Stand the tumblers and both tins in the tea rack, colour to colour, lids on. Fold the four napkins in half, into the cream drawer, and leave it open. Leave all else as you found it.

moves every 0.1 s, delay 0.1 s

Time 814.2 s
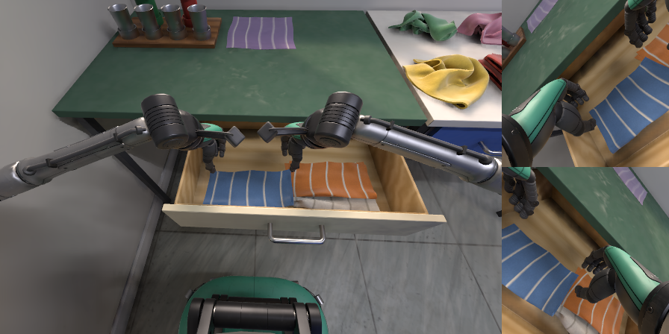C559 R525604320499599485488514598040t515520624i521575626m504575625r488575622l473577609e605559265 L477604320499599486478486403041t515481624i521425625m504426625r487425622l472423609e394561268

R503473507509500500500 L503472510509500499500
R503472512511500500500t500497500e504489501 L504471517510499500500i500498500l500497500
R504472520512500499500t500495500i500505500m500504500r500505500l500504500 L505471524511500500500t500505500i500495500m500495500r500495500l500495500
R504474524512500499500t500497500i500502500m500502500r500502500l500502500 L505473529512500499500t500502500i500497500m500498500r500498500l500497500
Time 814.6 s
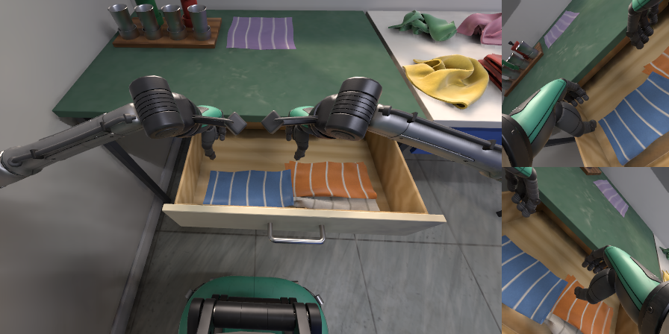C559 R526594324500600499488501599046t515516624i521578626m504578625r488578622l473580609e607555265 L478593325500600498479498402046t515484624i521423625m504423625r487422622l472420609e394558270

R505475525511500500500t500493500i500506500m500507500r500506500l501504501 L505477530511500499500t500507500i500493500m500493500r500493500l500494500
R506477522510500500500t500498500i500502500m500502500r500502500l500502500 L504479528511500500500t500502500i500498500m500498500r500498500l500498500
R506481519509500500500t500494500i500506500m500506500r500506500l500504500 L505483523509500500500t500507500i500494500m500494500r500494500l501497500
R504485516508500500500t500498500i500502500m500502500r500502500 L504486517508500499500t500502500i500498500m500498500r500498500
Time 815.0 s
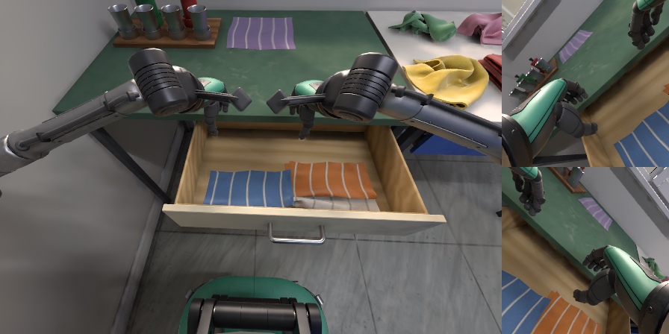C559 R528584334501599514488486598057t515511624i521583626m504583625r488583622l473584609e608552266 L480584337501599514478513403057t515489624i521417625m504417625r487416622l472415609e397557274

R502490512505500500500t500495500i500505500m500505500r500505500l500505500 L503490511506500499500t500505500i500496500m500496500r500495500l500495500
R501494508503500500500i500503500m500503500 L502493507t500503500i500497500m500497500
R500497504502500500500l500502500 L501496504502500500500
hold
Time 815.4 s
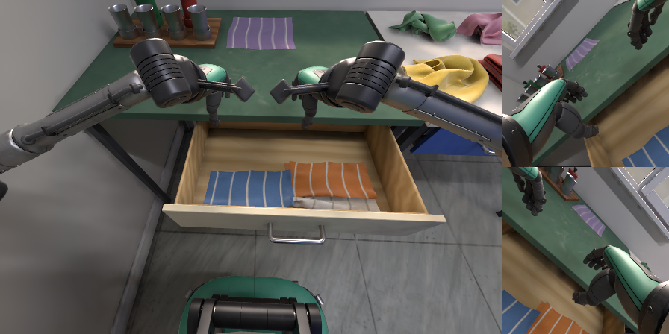C559 R529580339500598520488480597067t515506624i521588626m504588625r488589622l472590609e608552266 L482580342502598520479520404067t515494624i521412625m504412625r487411622l472409609e398556275

R500500500 L500500499
hold
hold
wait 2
Lt516491501i501491499m500496501
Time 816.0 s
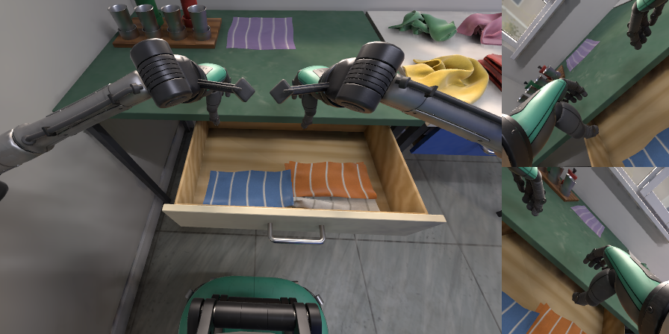C559 R529580339500598521488479597068t515506624i521588626m504588625r488589622l473589609e608552266 L482580342502598521478521405068t515494624i521412625m504412625r487411622l472409609e398556275

Lt543470495i502473493m500483501r499490499l499497499
Lt554445479i504457482m500462495r498473496l496490496
Lt536430461i504459476m500447481r496455483l492479488
Lt496430455m500457477r497462482l491475482
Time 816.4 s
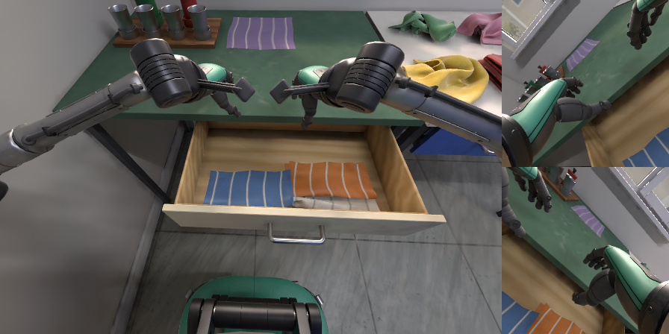C559 R529580339501598521488479597068t515506624i521588626m504588625r488589622l473589609e608552266 L482580342501598521479521405061t569454612i524374613m504381624r486390620l469402606e398556275

Lt485458471i502490490r498480487l492478480
Lt484482489i501497496m500492492r499490491
Lt491495498i501498497r499494493l498495494
Lt495497499l499499498
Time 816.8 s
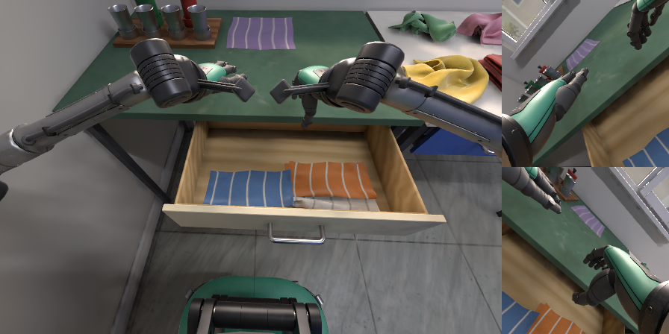C559 R529580339501598521488479597068t515506624i521588626m504588625r488589622l473589609e608552266 L482580342502598521479521405031t560398575i527358599m504347603r483358601l460378586e398556275

Rt516509501i501510498m500504501
Rt543530495i502523495m500517501r499510499l499504499
Rt554554479i504539484m500538495r498527496l496511495 Ll500498497
Rt536570461i504537480m500553481r496545483l491523487
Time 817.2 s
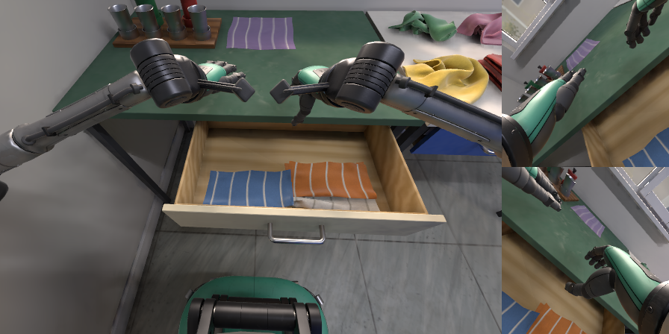C559 R529580339501598521488479597065t548524623i523606622m504601627r487596622l472592608e608552266 L482580342502598521478521405029t556396574i527357597m504347602r482356597l460379588e398556275

Rt495571455i503527481m501543477r496538482l490525482
Rt482545469i502514488r497520487l492520482
Rt484518490i501508492m500508492r499510491
Rt492504500m500503497r499506493
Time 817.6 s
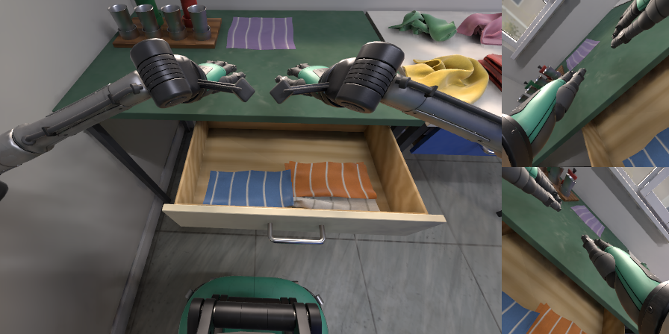C559 R529580339500598521488479597030t559603574i527642599m504652603r483640602l460621587e608552266 L482580342502598521478521405029t556396574i527357597m504347602r482356597l461379588e398556275

Rt497501500l500502498
B505500499
B512500498
B517500498
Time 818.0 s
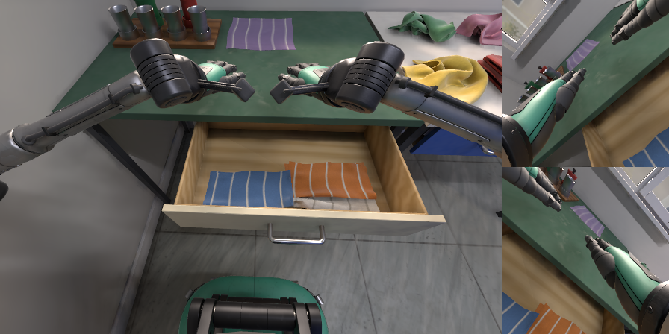C559 R529580340501598521488479597030t556604574i527644597m504654602r482644597l460623585e608552267 L482580343502598521478521405029t556396574i527357597m504347602r482356597l461379588e398557276

B516500499
hold
hold
hold
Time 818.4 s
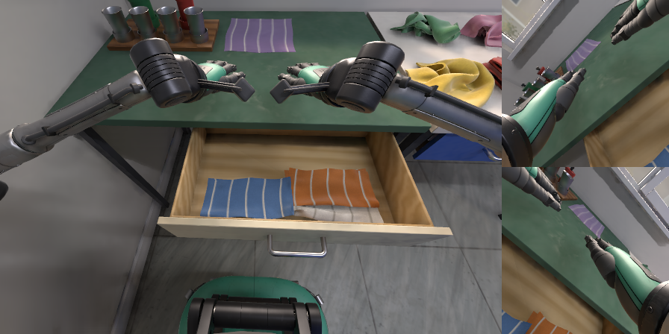C559 R529581339500598520488480597030t556604574i527644597m504654602r482644597l460623585e608551265 L482581342501598520479520404029t556396574i527357597m504347602r482356597l461379588e398556274

hold
hold
hold
hold
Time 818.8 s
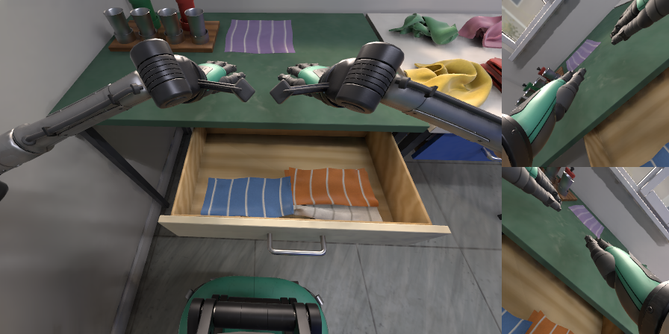C559 R529580339500598521488480597030t556604574i527644597m504654602r482644597l460623585e608552266 L482580342502598521478521405029t556396574i527357597m504347602r482356597l461379588e398556275

hold
hold
hold
hold
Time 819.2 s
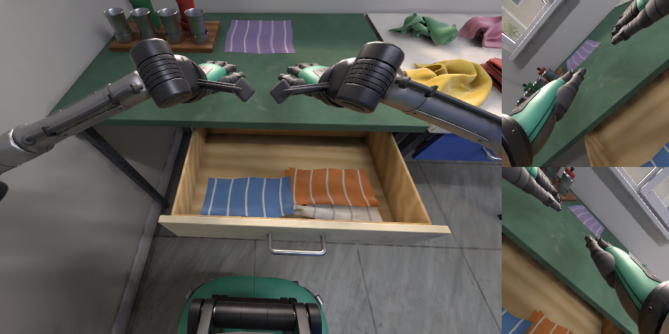C559 R529580340501598521488479597030t556604574i527644597m504654602r482644597l460623585e608552266 L482580342502598521478521405029t556396574i527357597m504347602r482356597l461379588e398556276

R500501506 L500501506
R500503514 L500503513
R501505523501500500500 L500506522501500500500
R502506529 L501508529
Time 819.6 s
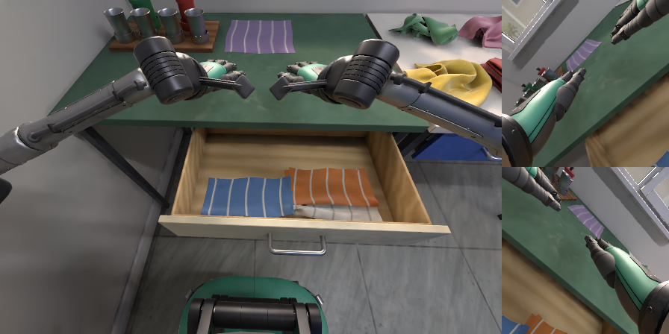C559 R529581343501598521488480597030t556604574i527644597m504654602r482644597l460623585e607552267 L482581346501598521478521405029t556396574i527357597m504347602r482356597l461379588e399557276

R503507537 L501509536
R501507543501500500500 L501509540501499500500
R500507546502501500500e481500517 L501509542502499500500
R499507546e479499518 L501509543
